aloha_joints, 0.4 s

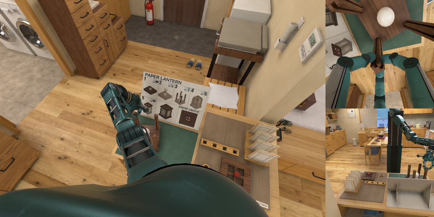R joints -51 41 49 -40 -91 -90, 461 351 201, 0 0 -100, -76 65 0, 18, tips 0 -18 153, 11 6 150, -18 10 153. Torso joints 845. Base. Camera 96 28 946, 52 22 -83, 39 -92 0
[-0.881, 0.721, 0.859, -0.697, -1.585, -1.564, 0.12, 0.000, -0.018, 0.153, 0.011, 0.006, 0.150, -0.018, 0.010, 0.153, 0.845, 0.000, 0.000, 0.000]

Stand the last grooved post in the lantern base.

[-0.880, 0.783, 0.660, -0.698, -1.491, -1.487, 0.09, 0.000, -0.016, 0.152, 0.010, 0.006, 0.150, -0.016, 0.010, 0.153, 0.845, 0.000, 0.000, 0.000]
